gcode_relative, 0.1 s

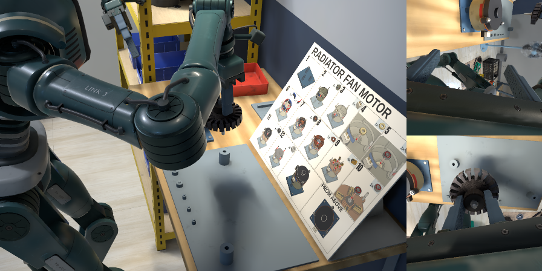R 407 -205 225, 11 4 -99, 28 -96 -1, 33. L 290 246 178, 19 -79 -59, -24 -62 75, 110. Base. Camera 139 -965 711, 24 78 -57, 96 -29 1

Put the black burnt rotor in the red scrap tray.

T1 G91 G1 X5.0 Y14.3 Z0.7 A0.0 B-1.1 C1.2 S16.2
